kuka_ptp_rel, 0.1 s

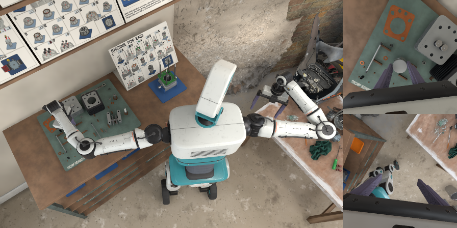R joints 73 108 -56 134 -63 105 -119, 196 -388 179, -18 10 -98, -50 -87 0, 128. L joints 111 101 -111 67 -93 88 39, 256 729 53, 0 0 -100, 95 -32 0, 50. Torso joints 400. Base. Camera -411 228 1465, 44 -6 -89, -10 -99 2

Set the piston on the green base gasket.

R: PTP_REL {A1 0.01, A2 0.14, A3 -0.09, A4 -0.01, A5 -0.03, A6 -0.07, A7 -0.18}
L: PTP_REL {A1 0.18, A2 0.37, A3 3.10, A4 0.66, A5 -1.42, A6 2.95, A7 0.11}
L: GRIP(40.5)
